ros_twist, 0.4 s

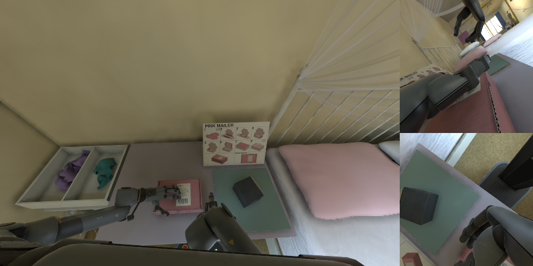R 294 -44 969, 90 -5 -44, -44 -20 -87, 31, tips 15 13 124, 25 61 125, 6 60 124, -14 62 121. L 332 178 825, 8 -45 -89, -27 85 -45, 20, tips 101 -69 63, 29 -104 124, 6 -107 124, -18 -104 121. Base. Head 3 48. Camera 128 5 1597, 67 3 -74, 5 -100 0

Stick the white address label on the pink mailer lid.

right_twist: {linear: {x: 0.000, y: 0.000, z: 0.000}, angular: {x: 0.00, y: 0.00, z: 0.00}}
right_gripper: {position: 0.031}
right_thumb: {thumb_x: 0.000, thumb_y: 0.000, thumb_z: 0.000}
right_index: {index_x: 0.000, index_y: 0.000, index_z: 0.000}
right_middle: {middle_x: 0.000, middle_y: 0.000, middle_z: 0.000}
right_ring: {ring_x: 0.000, ring_y: 0.000, ring_z: 0.000}
left_twist: {linear: {x: -0.057, y: -0.004, z: -0.001}, angular: {x: 0.00, y: 0.00, z: 0.00}}
left_gripper: {position: 0.020}
left_thumb: {thumb_x: 0.000, thumb_y: 0.000, thumb_z: 0.000}
left_index: {index_x: 0.000, index_y: 0.004, index_z: 0.002}
left_middle: {middle_x: 0.000, middle_y: 0.000, middle_z: 0.000}
left_ring: {ring_x: 0.000, ring_y: 0.000, ring_z: 0.000}
cmd_vel: {linear: {x: 0.000, y: 0.000}, angular: {z: 0.000}}
head: {pan: 0.00, tilt: 0.00}
